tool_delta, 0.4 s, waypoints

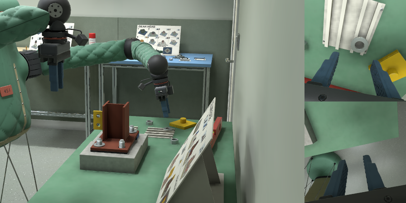R -262 266 1222, 0 100 0, -15 0 -99, 28. L 69 512 1843, 20 98 -3, 13 0 99, 55. Camera 602, 0 24 97, 100 -2 0

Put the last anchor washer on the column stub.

R500500500 L503508539501500503500
